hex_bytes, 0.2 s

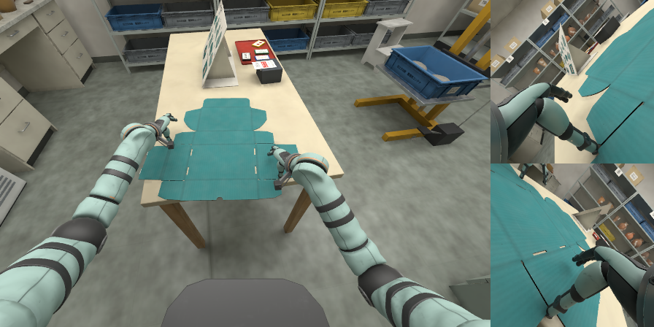R 105 533 383, -8 97 21, -31 -23 92, 81, tips 13 -11 103, 18 89 104, 3 90 105. L -292 524 547, 3 91 40, -7 41 -91, 81, tips 13 10 103, 18 -89 104, 3 -90 105. Base. Head 0 45. Camera 1334, 0 81 59, 100 0 0

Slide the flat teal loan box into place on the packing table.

7FF7FE7FF8008008000008008008008008008008008008007FB7FF7FA80080080000081B7FA7FB8008008008008008008206458A7800800
